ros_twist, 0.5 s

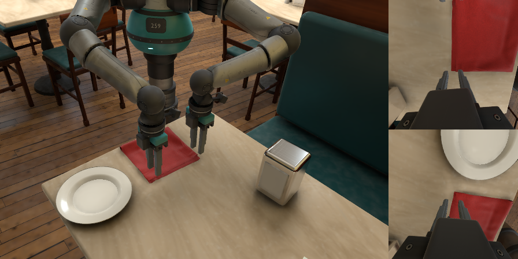R 455 44 811, 0 0 -100, -71 -71 0, 25. L 353 162 811, 0 -1 -100, -70 -71 1, 24. Camera 1052 160 1429, -79 -1 -62, -5 100 5

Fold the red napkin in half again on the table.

right_twist: {linear: {x: -0.093, y: -0.084, z: 0.000}, angular: {x: 0.15, y: -0.17, z: 0.00}}
right_gripper: {position: 0.049}
left_twist: {linear: {x: 0.009, y: -0.027, z: -0.014}, angular: {x: -0.05, y: 0.04, z: -0.12}}
left_gripper: {position: 0.024}
